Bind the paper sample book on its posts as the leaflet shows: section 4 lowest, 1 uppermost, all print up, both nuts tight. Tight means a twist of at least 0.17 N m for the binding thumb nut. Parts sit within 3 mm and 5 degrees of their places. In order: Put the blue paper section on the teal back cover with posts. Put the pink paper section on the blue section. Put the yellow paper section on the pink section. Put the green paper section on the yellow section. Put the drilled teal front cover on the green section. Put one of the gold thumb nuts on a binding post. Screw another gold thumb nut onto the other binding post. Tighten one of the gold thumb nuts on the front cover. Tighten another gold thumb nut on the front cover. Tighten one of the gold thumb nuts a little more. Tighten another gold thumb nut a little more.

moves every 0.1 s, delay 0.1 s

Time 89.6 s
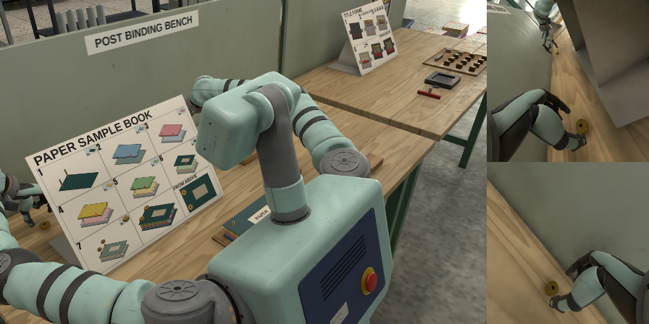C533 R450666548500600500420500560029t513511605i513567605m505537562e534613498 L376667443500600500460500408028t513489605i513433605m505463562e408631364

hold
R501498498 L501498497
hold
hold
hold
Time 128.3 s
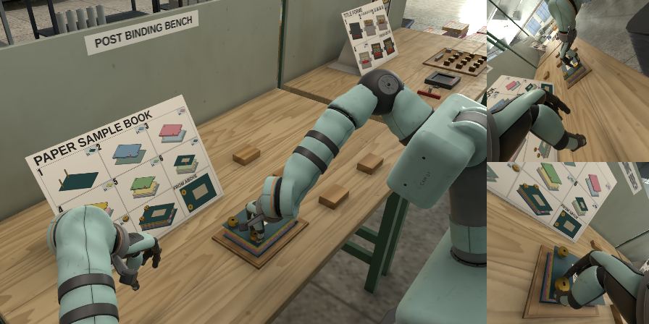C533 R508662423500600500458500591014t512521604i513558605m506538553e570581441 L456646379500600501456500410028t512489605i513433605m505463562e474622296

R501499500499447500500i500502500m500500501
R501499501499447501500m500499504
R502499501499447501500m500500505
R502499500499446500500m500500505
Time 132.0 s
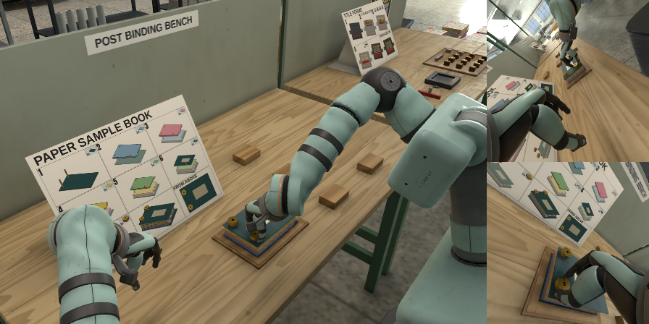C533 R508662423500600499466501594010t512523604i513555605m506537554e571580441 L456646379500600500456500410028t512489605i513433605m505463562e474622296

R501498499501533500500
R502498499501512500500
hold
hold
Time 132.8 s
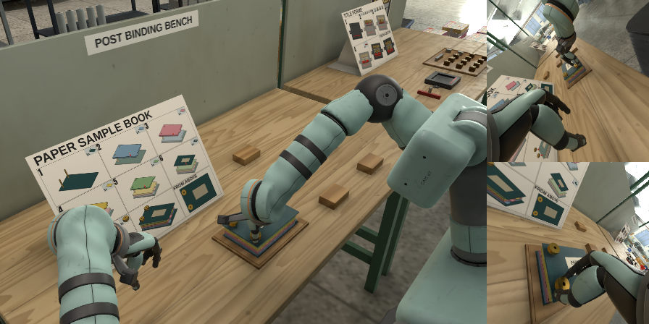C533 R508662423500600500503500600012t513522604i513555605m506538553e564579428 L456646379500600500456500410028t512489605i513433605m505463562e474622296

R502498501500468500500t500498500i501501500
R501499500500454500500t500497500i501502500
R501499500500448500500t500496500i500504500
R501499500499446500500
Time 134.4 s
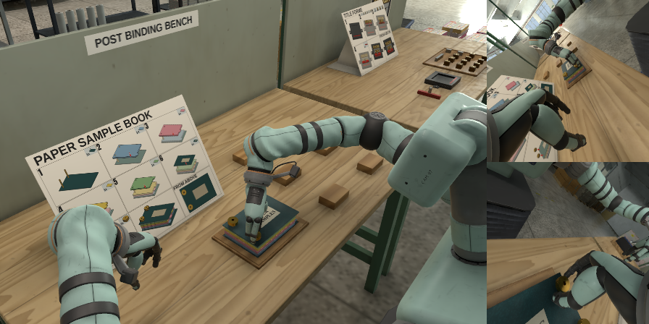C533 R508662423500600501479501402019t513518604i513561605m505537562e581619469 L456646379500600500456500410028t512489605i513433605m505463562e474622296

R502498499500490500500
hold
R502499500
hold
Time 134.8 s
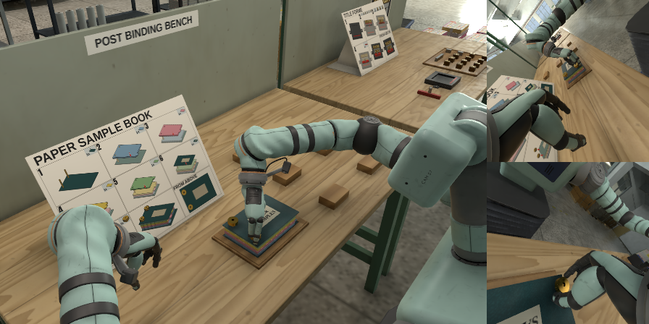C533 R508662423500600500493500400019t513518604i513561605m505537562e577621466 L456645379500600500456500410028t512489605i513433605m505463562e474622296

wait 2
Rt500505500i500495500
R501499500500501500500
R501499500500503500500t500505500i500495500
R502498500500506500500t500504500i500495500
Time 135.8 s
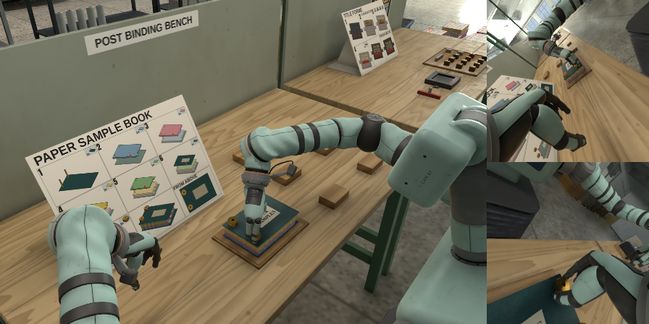C533 R508662423500600501473501404013t512520605i513555606m505537562e580619469 L456646379500600500456500410028t512489605i513433605m505463562e474622296

R502499501500554501500t502512497i501490497
R502498500499554501500m500500497
R502498500499553501500m500500497
R502498500500552501500e492463483
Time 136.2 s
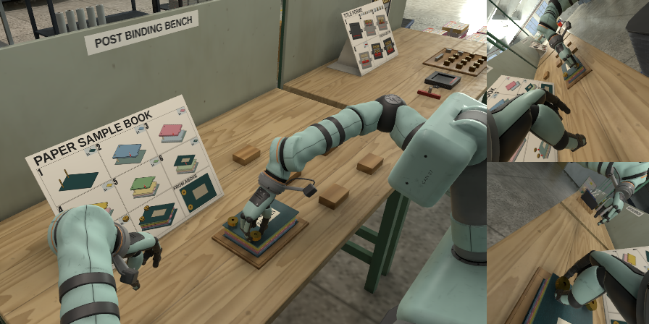C533 R507662423501600501413501450010t512523604i513555605m506537559e589606472 L456645379500600500456500410028t512489605i513433605m505463562e474622296

R501498500500552501500m500500497
R501498500500554501500
R501498500501555500500
R501498500501555500500t503510498m500500498e467471453
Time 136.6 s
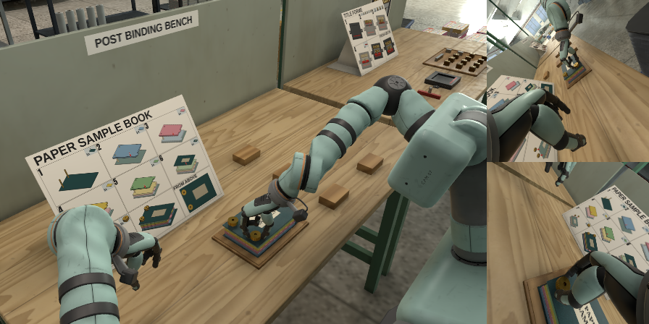C533 R508663423501600499402501517010t512523604i513555605m506537556e584592463 L456646379500600500456500410028t512489605i513433605m505463562e474622296

R501498500501555500500
R502498500502555500500
R502498500502555500500
R502498500501552499500
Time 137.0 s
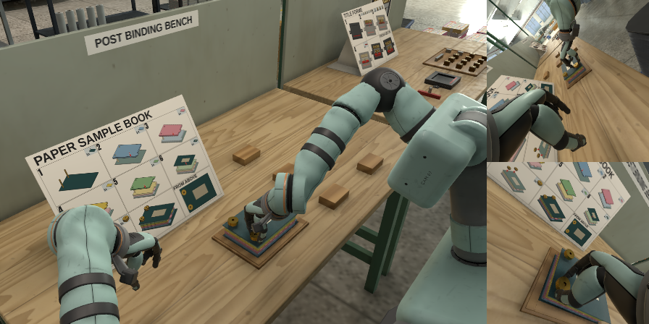C533 R508663423500600499456501590010t512523604i513555605m506537554e570581442 L456646379500600500456500410028t512489605i513433605m505463562e474622296

R501497500501534500500m500501499
R501497500501512500500
R502498500
hold
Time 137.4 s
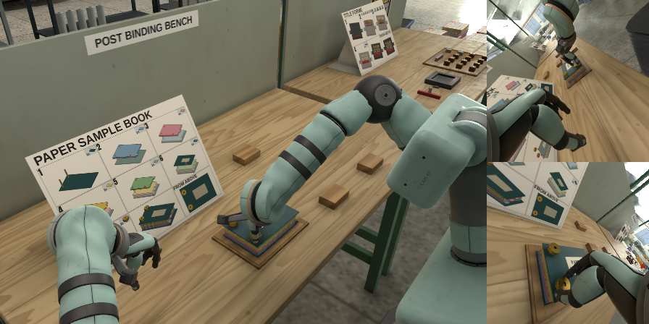C533 R508662423500600500506500600011t512523604i513555605m505538553e564579428 L456646379500600500456500410028t512489605i513433605m505463562e474622297

Rt502508498i501492498
Rt500503499i500497499
R501498500500498500500t500499500i500501500
R502498500500493500500t500499500i500501500
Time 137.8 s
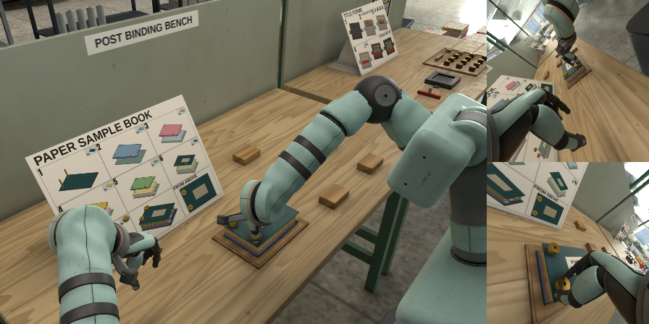C533 R508662423500600500505500600012t512522604i513556605m505538553e564579428 L456646379500600500456500410028t512489605i513433605m505463562e474622296

R502498500500485500500t500498500i500501500
R501498500500470500500t500498500i500502500
R501499500500455500500t500496500i500503500
R502499500499448500500t500497500
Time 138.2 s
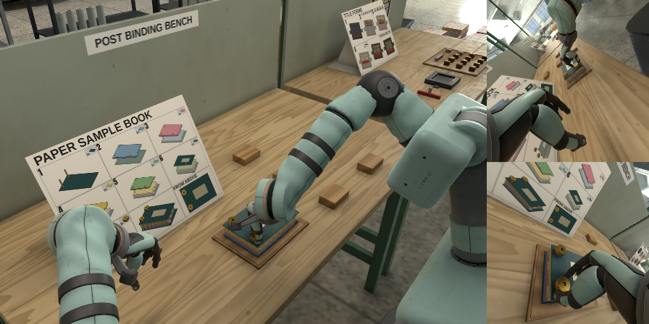C533 R508662423500600500479500598015t512520604i513558605m505538553e567579434 L456646379500600501456500410028t512489605i513433605m505463562e474622296

R502499500499446500500i500502500m500499504
R501499501499446501500m500500505
R501498501499447501500i500501500m500500506
R502498500500447500500m500500505
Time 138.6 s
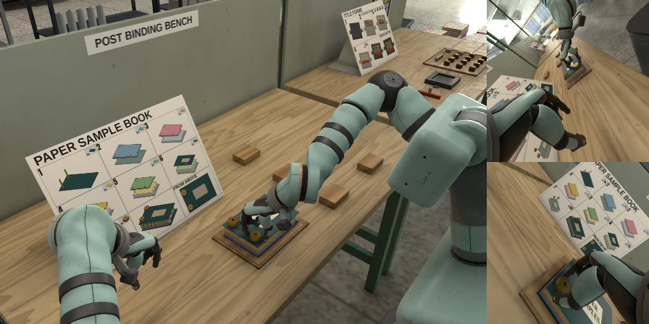C533 R508662423501600500410501543019t512518604i513560605m505537556e579588457 L456646379500600500456500410028t512489605i513433605m505463562e474622296

R501499500500446500500m500499504
R501499500499447501500m500499503
R501499501498449501500m500500502e508541518
R500499501498449500500
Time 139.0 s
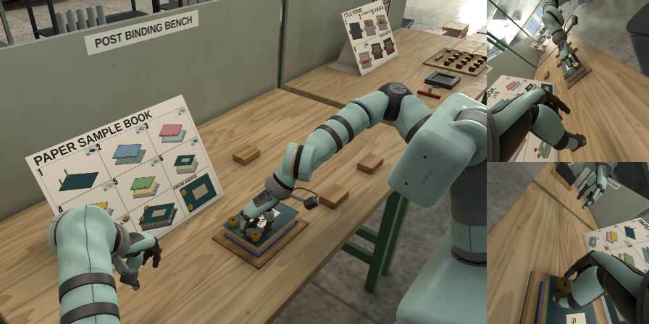C533 R508662423500600502407501464018t512518604i513561605m506536561e589600470 L456645379500600500456500410028t512489605i513433605m505463562e474622296

R501499500499447499500
R501499499499446500500
R501498499498447500500
R502498498498460499500
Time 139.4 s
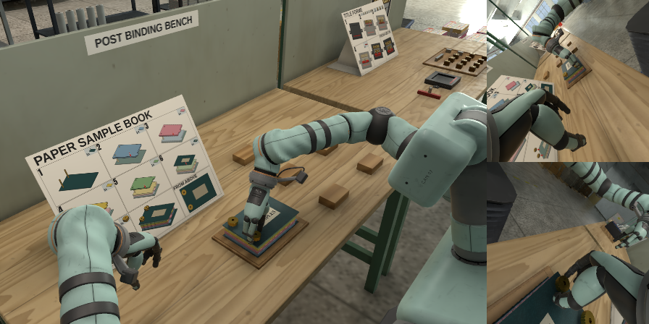C533 R508662423499600501461501408019t512518604i513561605m506537562e584617471 L456646379500600500456500410028t512489605i513433605m505463562e474622296

R502498498499477499500
R502498499500489500500
R502498500500496500500
R501499500
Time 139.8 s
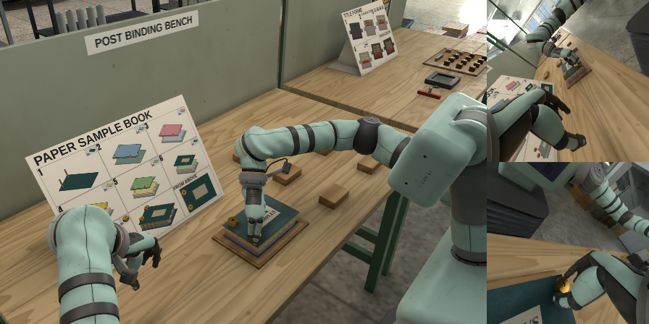C533 R508662423499600500493500400019t512518604i513561605m506537562e577621466 L456645379500600500456500410028t512489605i513433605m505463562e474622296

hold
hold
hold
Rt501501500i500498500
R502498500500502500500t501504500i500495500
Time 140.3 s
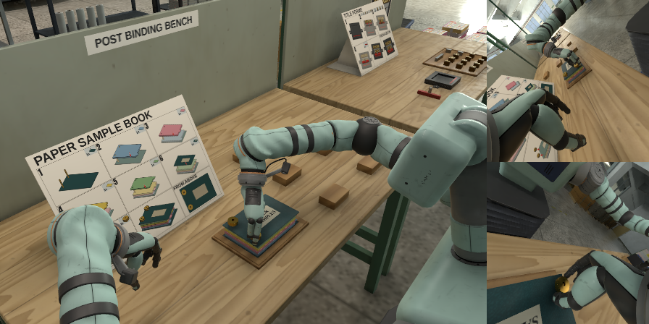C533 R507662423500600500493500400019t512518604i513561605m506537562e576621466 L456646379500600500456500410028t512489605i513433605m505463562e474622296

R502498500500504500500i500495500
R502498500500506500500t500504500i500495500
R502498500500511500500t500504500i500494500
R502499500500519500500t500499500i500494500
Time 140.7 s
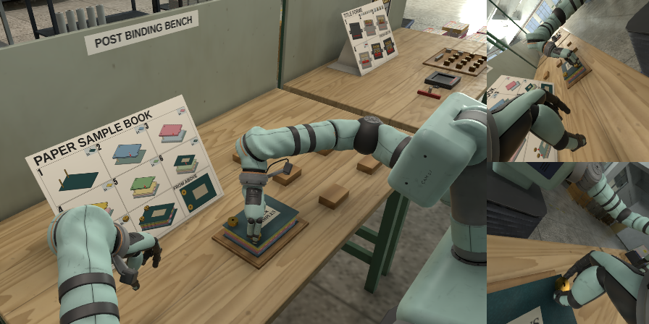C533 R508662423500600500487500401013t513521604i513556605m506537562e578621467 L456646379500600500456500410028t512489605i513433605m505463562e474622296

R501499500500535500500t500501500i500497499
R501499501500548501500t501506499i501495498m500500499e526478514
R502498501500553501500t501511498i501491497m500500497
R502498501500554501500t502511497i502490497
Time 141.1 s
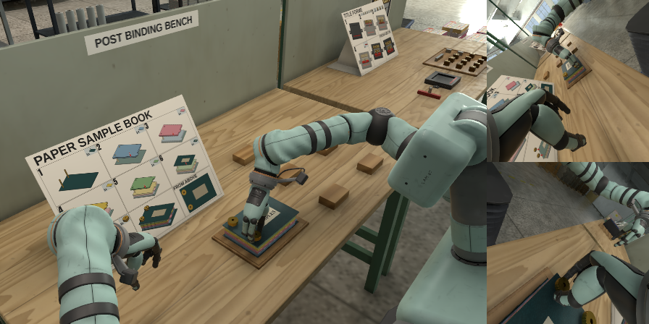C533 R507662423501600501449501414012t512521604i513554606m506537562e586615472 L456646379500600500456500410028t512489605i513433605m505463562e474622296

R502498500500553501500t502511497i502488496m500500497
R502498500500552501500m500500497
R501498500500552501500i501488497
R501498500500554501500m500500497
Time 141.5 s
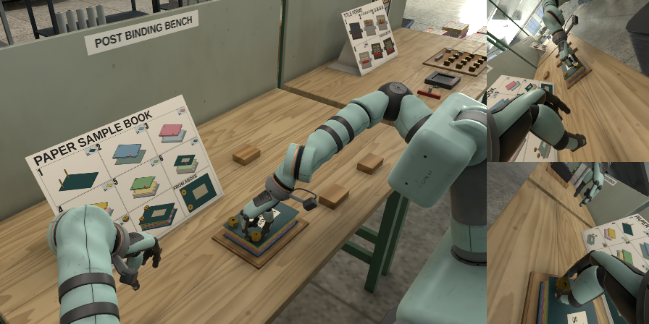C533 R508663423501600500401501488010t512523604i513554605m506537558e588598469 L456646379500600500456500410028t512489605i513433605m505463562e474622296

R501498500500555500500
R501498500501555500500
R501498500502555500500m500500498
R502498500502554500500
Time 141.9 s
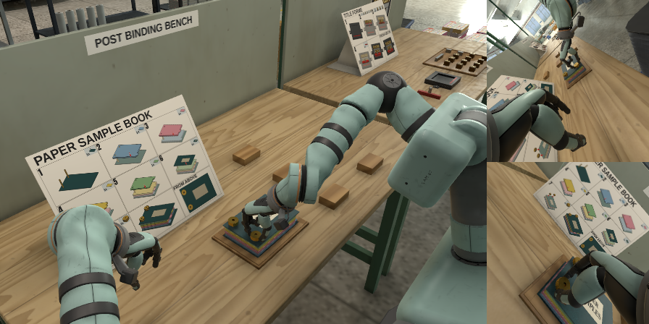C533 R508663423500600498418501557010t512523604i513554606m506537556e577587454 L456646379500600500456500410028t512489605i513433605m505463562e474622296

R502498500501554500500
R502498500501552499500m500501498
R501497499501534499500
R501498499501513500500
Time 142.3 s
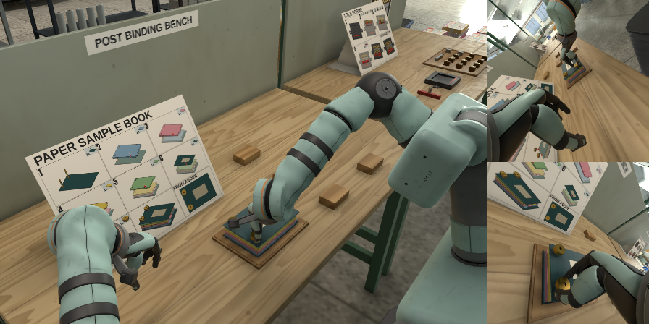C533 R508663423500600499495501600010t513523604i513554606m506537553e565580432 L456646379500600500456500410028t512489605i513433605m505463562e474622296

hold
hold
R501498499500499500500t501508498i501490497
R501498499500497500500t500503499i500496499
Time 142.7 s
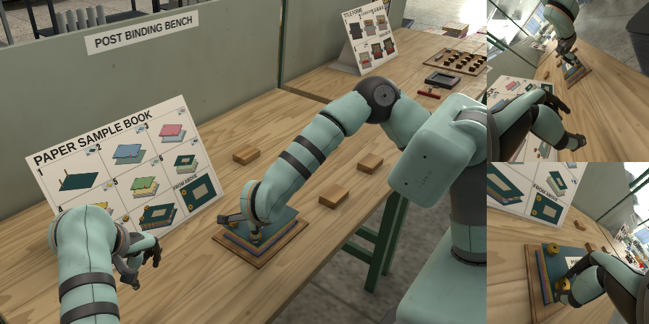C533 R508662423500600500506500600010t513523604i513554606m506538552e564580429 L456645379500600500456500410028t512489605i513433605m505463562e474622296

R502498500500492500500t500499500i500501500
R502498500500484500500t500499500i500501500
R501498500500468500500t500498500i500501500
R501499500500454500500t500497500i500502500
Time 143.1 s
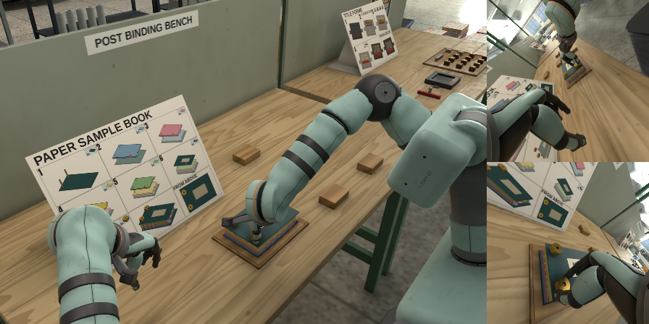C533 R508662423500600500497500600012t513522604i512556606m506538552e565580432 L456646379500600500456500410028t512489605i513433605m505463562e474622296

R502499500500448500500t500495500i500505499m500500501
R502499500499447500500t500495500i501506499m500499505
R501499500499446500500t500498500i501504499m500498506
R501499500499446501500i500501500m500499506
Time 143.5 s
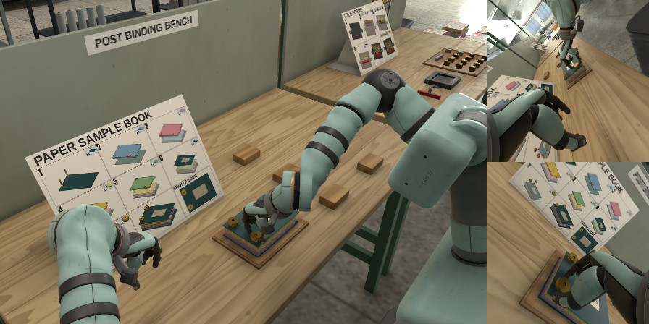C533 R508662423501600500426500567019t513518604i512560605m506538554e576586452 L456645379500600500456500410028t512489605i513433605m505463562e474622296

R502499501499447501500m499500505
R502499501499447500500
R501499500499448500500m500500502
R500498501499448500500
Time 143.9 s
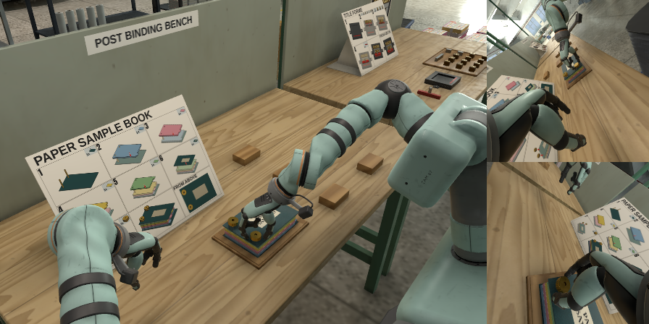C533 R508662423501600501400501501019t513517604i513562605m505536560e588599469 L456645379500600500456500410028t512489605i513433605m505463562e474622296

R500499501499448500500m500500501
R501499500498447500500
R501499499498446500500
R501499499499448500500
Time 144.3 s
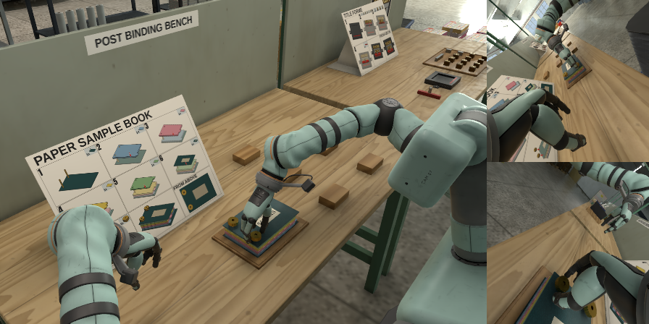C533 R508662423500600502437501422019t513517604i513562605m505536562e587613472 L456646379500600500456500410028t512489605i513433605m505463562e474622296

R502498498499461500500
R502498498499478499500e482504487
R502499499500490499500
hold
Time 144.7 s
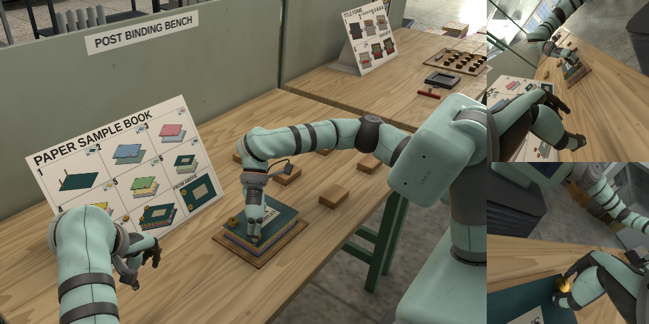C533 R508662423499600500490500400019t513517604i513562605m505536562e577620467 L456646379500600500456500410028t512489605i513433605m505463562e474622296

hold
hold
hold
R502498500t500504500i500495500
R502498500500501500500
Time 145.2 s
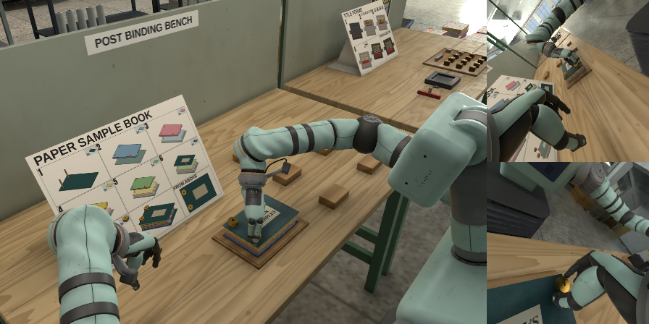C533 R508662423500600500493500400019t513517604i513562605m505536562e576620466 L456646379500600500456500410028t512489605i513433605m505463562e474622296

R502498500500503500500t500504500i500495500
R502498500500506500500t500503500i500495500
R502498500500512500500t500503500i500495500
R502499500500520500500t500498500i500495500
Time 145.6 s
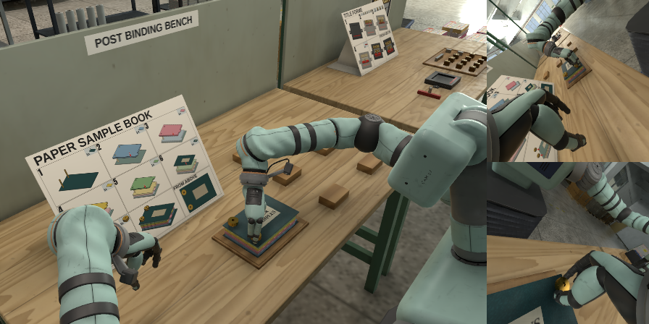C533 R508662423500600500488500401013t513521604i513556605m505536562e578619467 L456646379500600500456500410028t512489605i513433605m505463562e474622296

R501499500500535500500t501502500i501497499
R501499500500548501500t501507499i501493498m500500498e525478513
R502499501500553501500t501512498i501490497m500500497
R502498501500553501500
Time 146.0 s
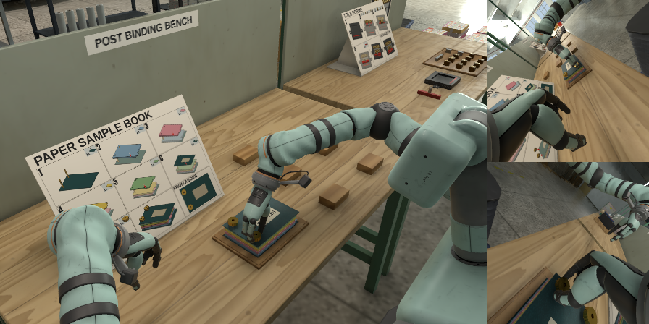C533 R508663423501600501433501426011t512522604i513555605m505536561e586614472 L456646379500600500456500410028t512489605i513433605m505463562e474622296

R501498501500552501500t502509498m500500497
R501498500499551501500
R502498500500551501500i502490497m500500497
R502498500500553501500
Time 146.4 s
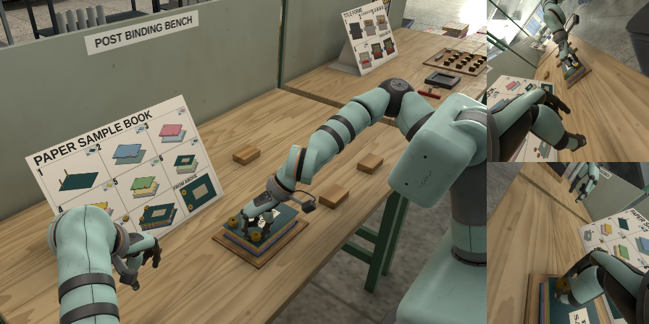C533 R508662423501600500401501486010t513523604i513555605m505537558e588596468 L456646379500600500456500410028t512489605i513433605m505463562e474622296

R501498500501555501500
R501498500501555500500m500500498e467472453
R502498500501555500500
R502498500502555500500
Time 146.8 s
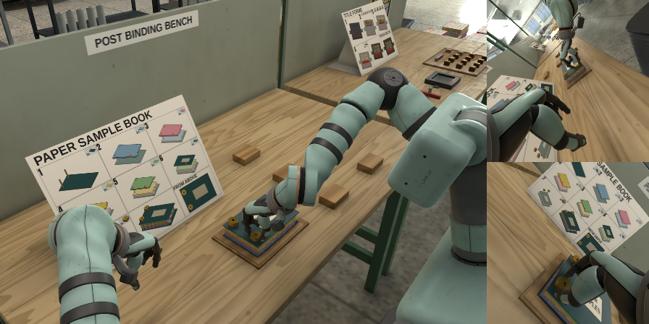C533 R508663423500600498429501571010t513523604i513555605m505537555e577585453 L456645379500600500456500410028t512489605i513433605m505463562e474622296

R502498500502554499500m500501498
R502498500501553500500
R502498499501536500500
R501498499501514500500
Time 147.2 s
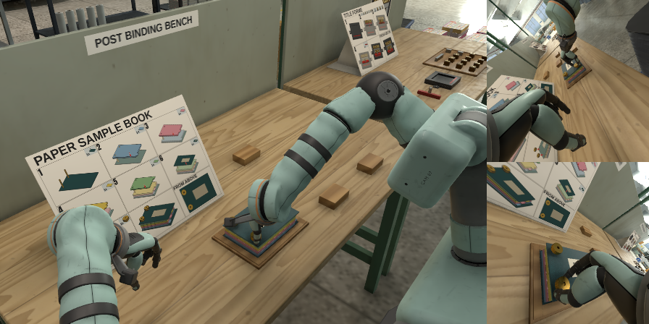C533 R508663423499600500500500600011t513523604i513555605m505537553e566579430 L456646379500600500456500410028t512489605i513433605m505463562e474622296

hold
hold
Rt501507498i501491498
R502498500500497500500t500503499i500496499
